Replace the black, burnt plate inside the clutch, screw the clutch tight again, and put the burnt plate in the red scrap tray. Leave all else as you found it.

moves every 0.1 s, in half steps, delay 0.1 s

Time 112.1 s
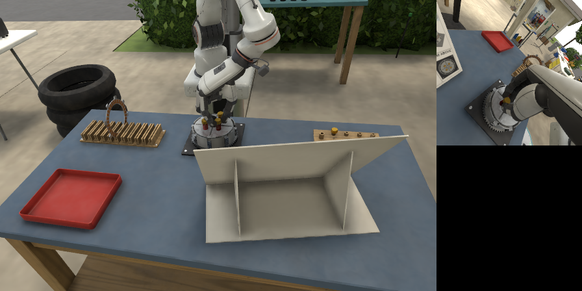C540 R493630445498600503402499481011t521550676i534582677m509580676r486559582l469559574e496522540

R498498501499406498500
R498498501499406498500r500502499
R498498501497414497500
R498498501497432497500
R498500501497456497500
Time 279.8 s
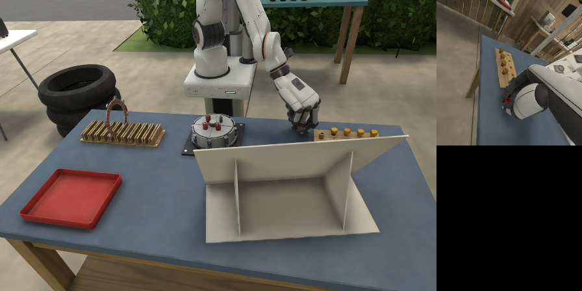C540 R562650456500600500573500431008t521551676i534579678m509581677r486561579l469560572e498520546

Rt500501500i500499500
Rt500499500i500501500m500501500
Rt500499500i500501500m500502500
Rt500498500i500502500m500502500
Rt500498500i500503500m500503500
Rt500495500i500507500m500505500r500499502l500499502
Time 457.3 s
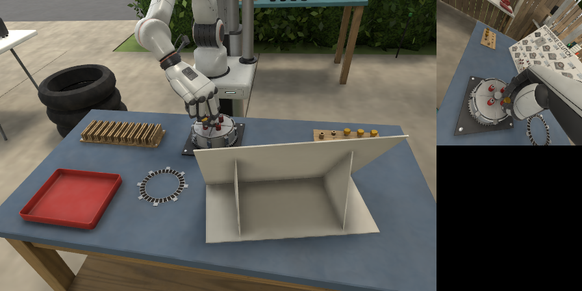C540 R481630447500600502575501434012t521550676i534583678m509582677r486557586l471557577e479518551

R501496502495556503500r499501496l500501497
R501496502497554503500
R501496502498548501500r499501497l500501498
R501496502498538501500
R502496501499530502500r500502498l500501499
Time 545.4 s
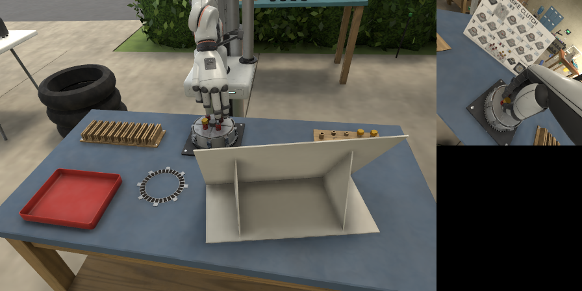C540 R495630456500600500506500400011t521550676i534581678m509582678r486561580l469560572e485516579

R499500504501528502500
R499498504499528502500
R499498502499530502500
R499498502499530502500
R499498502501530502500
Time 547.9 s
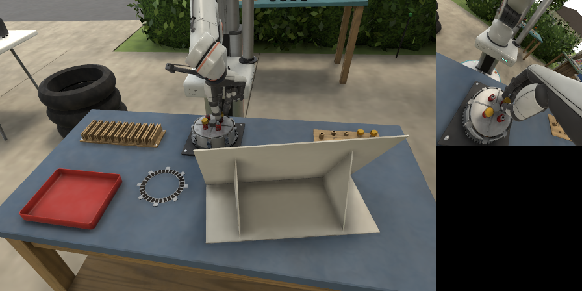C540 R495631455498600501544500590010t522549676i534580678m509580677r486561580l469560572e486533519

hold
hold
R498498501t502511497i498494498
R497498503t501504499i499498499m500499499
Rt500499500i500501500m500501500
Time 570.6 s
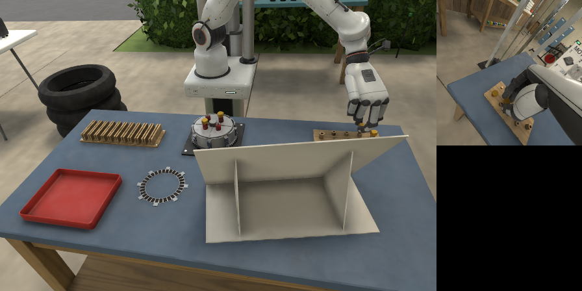C540 R609640444500600500516500401011t521548677i534580679m509580678r486560580l469559572e527534537

R437460500501464498500t502517495
R427474501502464499500i498490496
R425484500502466499500
R429488499502468499500
R433490500502472501500
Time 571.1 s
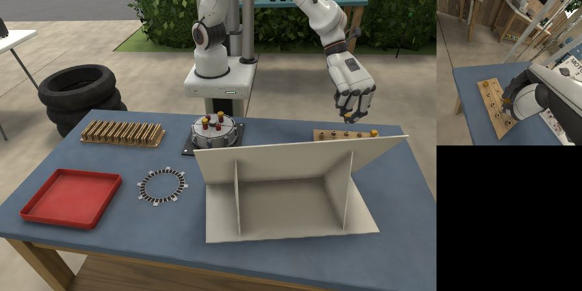C540 R594631444500600500546500411010t522549676i534579678m508580678r485561580l469559572e512525542

R437490500502474501500
R439488500502474499500
R439488500502472499500
R437490500501472498500
R437490500500472500500
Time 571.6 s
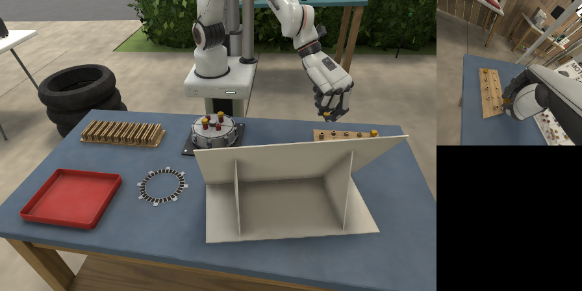C540 R577629444500600500567500426010t522549676i534579678m508580678r485561580l469559572e502521545

R429488501502470501500
R422486501504466499500
R415486499502462499500
R404484498502456499500
R396484499504454501500
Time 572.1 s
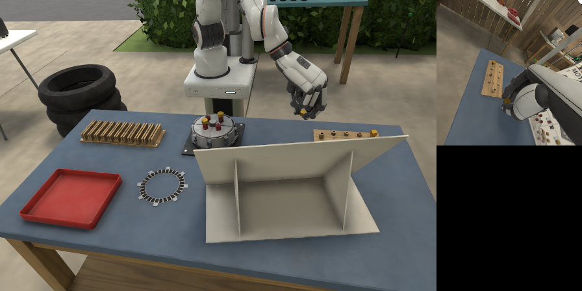C540 R558626444500600499587499450010t522549676i534579678m508580678r485561580l469559572e494520546

R393484501504452501500
R391484500504452501500
R389484500504452501500
R391484500506452502500
R389486502506450502500
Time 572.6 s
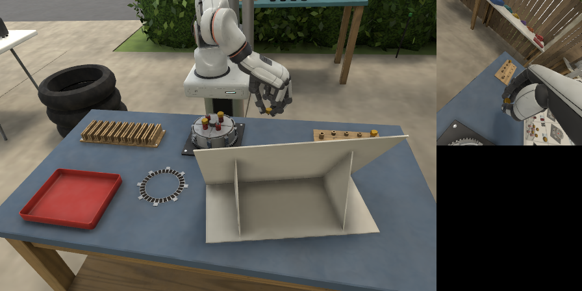C540 R530622444501600497600499492010t522549676i534579678m508580678r485561580l469559572e488522539

R391490500505452504500
R391492500505454504500
R399496501505464504500
R412504500505482504500
R432514502
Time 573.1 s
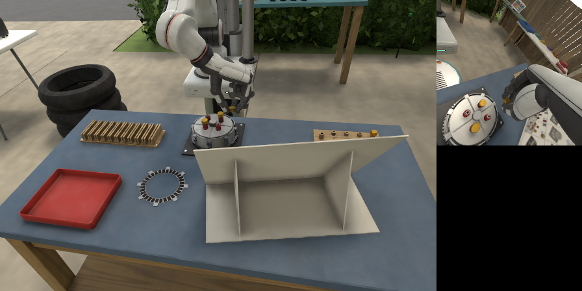C540 R500619444502600498593499536010t522549676i534579678m508580678r485561580l469559572e479528527

R461526503
R486530504
R495524503
R498514501
R499512502
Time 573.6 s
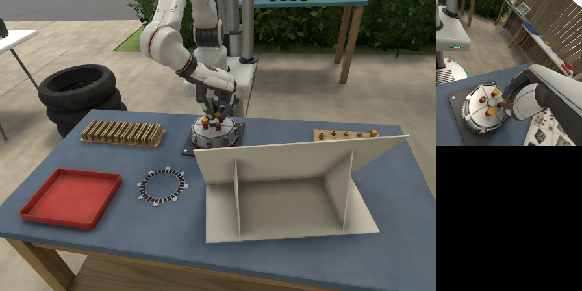C540 R492625445501600500593499536010t522549676i534579678m508580678r485561580l469559572e478529525

R499510504
hold
hold
hold
hold
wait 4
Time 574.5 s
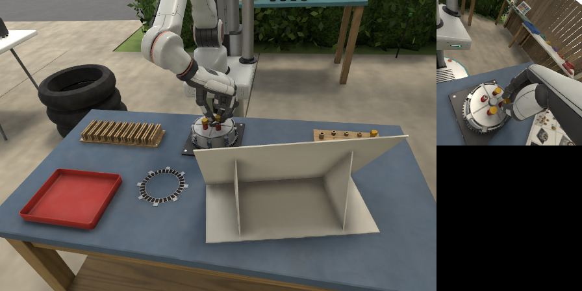C540 R492627445500600500593500536010t522549676i534579678m508580678r485561580l469559572e478530524

R501500504
R501502504
R499502504
R499502504
R499504504
R499504502
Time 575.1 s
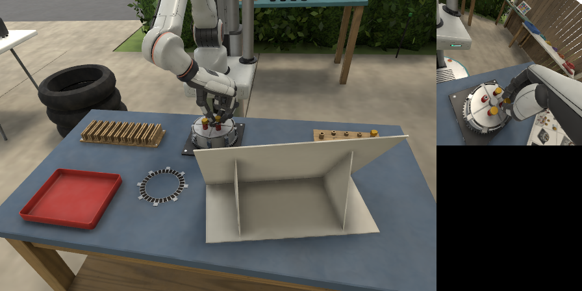C540 R492628445500600500593500536010t522549676i534579678m508580678r485561580l469559572e478530525

R499504502
R499504502
R499504502
R499504502
R499502502
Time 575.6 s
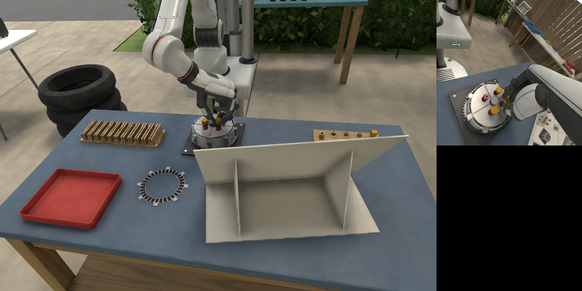C540 R492630445500600500593500536010t522549676i534579678m508580678r485561580l469559572e478530524

R499502504
R499504504
R499498502
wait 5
R499498504500546500500t501516495
R499498504500590500500t501515495
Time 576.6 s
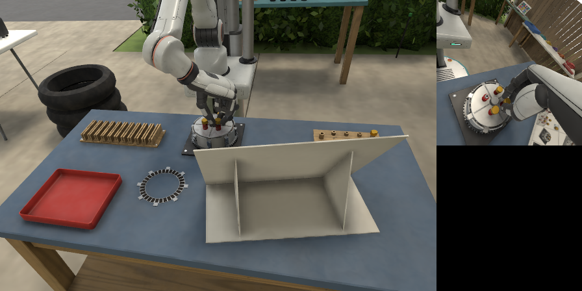C540 R492630445500600500595500532010t522548676i534579678m508580678r485561580l469559572e478530524

R499498504498606499500
R499498504496610501500t501514496i498492497m500494497
R499498504496602501500
R499498504496590501500t501513496
R499498504495580503500t502513496
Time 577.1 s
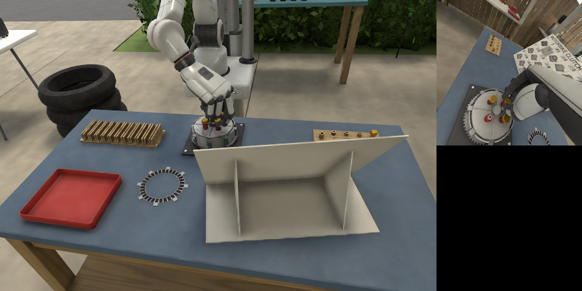C540 R492630445501600501581500442010t521548676i534578678m508580678r485561580l469559572e480519547

R499498504495564503500
R499498502498550501500
R499498502498546501500
R499498504497544503500
R499498504497540503500
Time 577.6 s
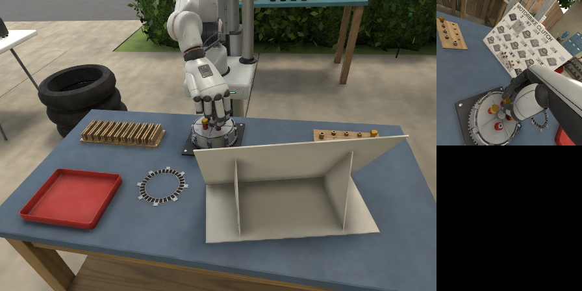C540 R492630445500600500539500408010t521549676i534579678m508581678r485561580l469559572e484516562

R499498502499532502500
R499498502499528502500
R499498502499528502500
R499498504499528502500
R499498504499528502500
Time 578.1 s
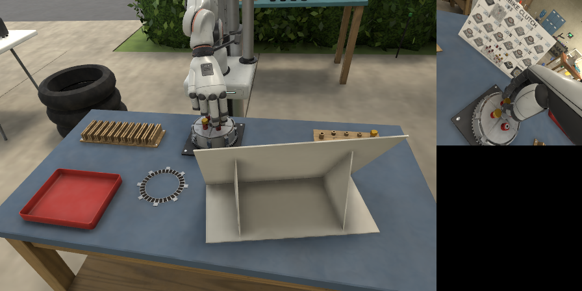C540 R492630445500600500510500401010t521549676i534579678m508581678r485561580l469559572e485515568

R499498502499528502500
R499498502499528502500
R499498502501530502500
R499498502501532502500
R499498502499534502500
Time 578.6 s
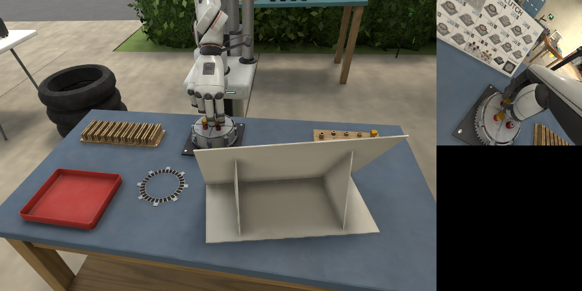C540 R493630445500600500483500401010t521549676i534579678m508581678r485561580l469559572e485515569

R499498502499534502500
R499498502499534502500
R499498502501536502500
R498498501501554502500
R498498501501578502500
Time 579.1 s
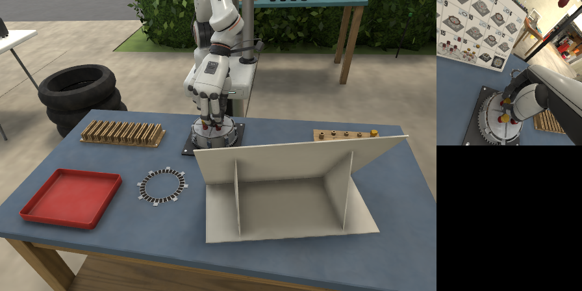C540 R493630445499600500451499413010t521549676i534579678m508581678r485561580l469559572e486516566

R498498501501594502500
R498498499501598502500
R498498499501598502500
R498498501504602501500
R498500501504606501500t504513497m500495498
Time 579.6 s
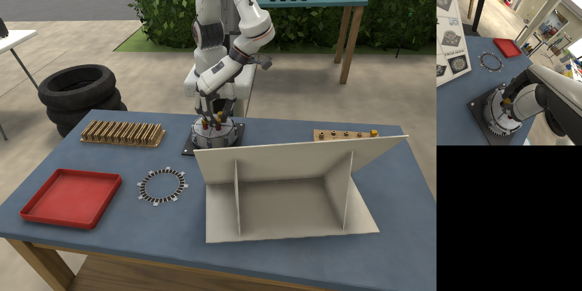C540 R493630445499600500401499484010t520548676i534578678m509580678r485561580l469559572e494520546

R498498501502606501500
R498498501502606499500
R498500501503610497500
R498500501503608497500
R498500501503610497500
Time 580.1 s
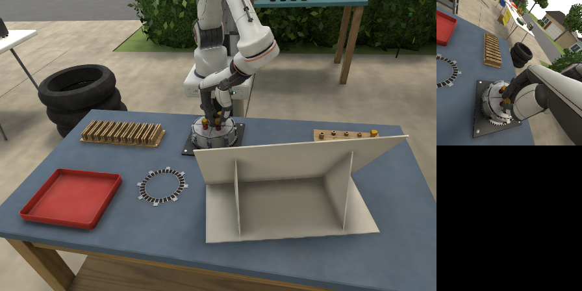C540 R493630445500600501434499575010t521548677i534578678m509581678r485561580l469559572e498533521

R498498501501608496500
R498500501501610496500
R497500503499606496500
R497498503499600498500m500494497
R497498503499590496500
